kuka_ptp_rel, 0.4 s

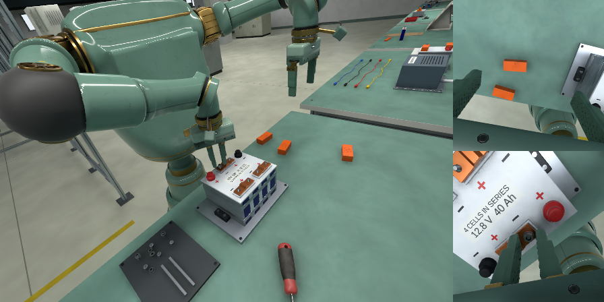R joints 92 18 -110 121 103 -88 160, 309 -39 149, 0 1 -100, -50 -86 -1, 20. L joints 114 56 -109 116 -112 100 -153, 412 259 284, 0 0 -100, 0 -100 0, 110. Torso joints 406. Base. Camera 680 -335 504, -61 55 -57, 73 66 -15

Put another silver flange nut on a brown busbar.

R: PTP_REL {A1 3.59, A2 0.23, A3 1.44, A4 1.65, A5 4.27, A6 -0.76, A7 0.54}
